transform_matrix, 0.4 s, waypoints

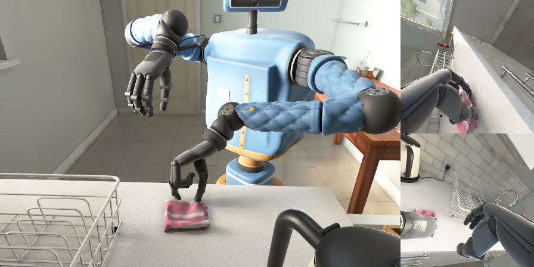R 554 101 1120, 10 6 -99, 95 30 12, 45, tips 17 16 124, 26 77 125, 6 78 125, -15 78 121. L 563 227 931, 37 38 -85, -77 64 -5, 18, tips 17 -23 123, 26 -70 125, 6 -44 75, -13 -40 67. Camera 889 636 1346, -60 -67 -43, -74 67 -1
right matrix: -0.308 0.946 0.102 0.554 0.951 0.303 0.062 0.101 0.028 0.116 -0.993 1.120; gripper: 0.045; thumb: 0.017 0.016 0.124; index: 0.026 0.077 0.125; middle: 0.006 0.078 0.125; ring: -0.015 0.078 0.121
left matrix: -0.518 -0.770 0.373 0.563 -0.669 0.636 0.383 0.227 -0.532 -0.051 -0.845 0.931; gripper: 0.018; thumb: 0.017 -0.023 0.123; index: 0.026 -0.070 0.125; middle: 0.006 -0.044 0.075; ring: -0.013 -0.040 0.067

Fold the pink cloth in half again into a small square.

right matrix: -0.308 0.946 0.102 0.554 0.951 0.303 0.063 0.100 0.028 0.116 -0.993 1.120; index: 0.026 0.078 0.125; middle: 0.006 0.078 0.124
left matrix: -0.493 -0.757 0.428 0.562 -0.691 0.640 0.337 0.227 -0.529 -0.129 -0.839 0.928; thumb: 0.017 -0.022 0.124; index: 0.025 -0.071 0.125
